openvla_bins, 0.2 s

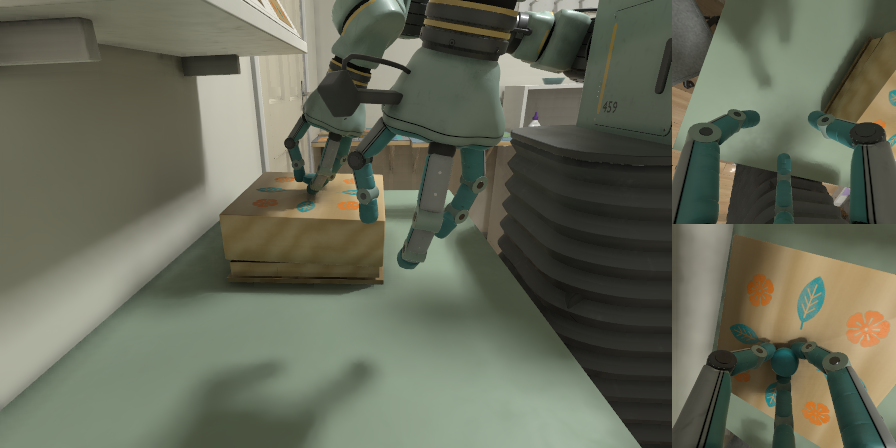R -37 -71 585, -33 81 48, 89 44 -13, 20, tips 0 -20 146, 15 8 149, -15 8 149. L 65 3 336, -15 85 51, -80 -41 44, 63, tips 0 39 147, 34 -20 147, -35 -20 147. Base. Camera 261, -3 -94 -35

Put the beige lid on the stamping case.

127 130 130 124 129 127 8 128 128 128 128 128 128 128 128 128 128 128 128 128 128 128 113 128 128 128 128 128 128 128 128 128 128 128 128
